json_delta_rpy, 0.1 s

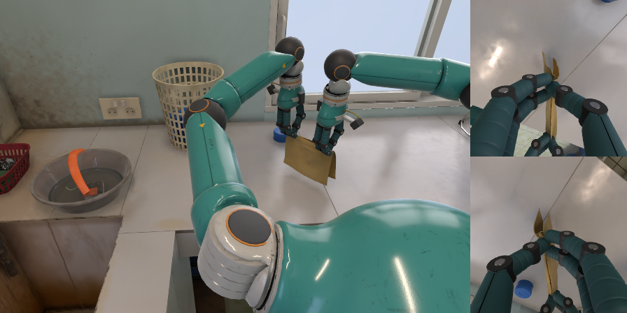R 495 -38 1000, 10 -6 -99, -56 82 -11, 0, tips 0 -8 145, 12 4 146, -12 3 147. L 592 36 1000, 2 -13 -99, 58 -80 11, 0, tips 0 6 146, 12 -5 147, -12 -3 147. Camera -231 260 1467, 83 -6 -55, -7 -100 0

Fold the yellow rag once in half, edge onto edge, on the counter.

{"right": {"position": {"x": -4.7, "y": 5.1, "z": -9.5}, "rotation": {"roll": -1.0, "pitch": -0.5, "yaw": 0.0}}, "left": {"position": {"x": -5.6, "y": 5.9, "z": -9.4}, "rotation": {"roll": -0.9, "pitch": -0.9, "yaw": -0.1}}}
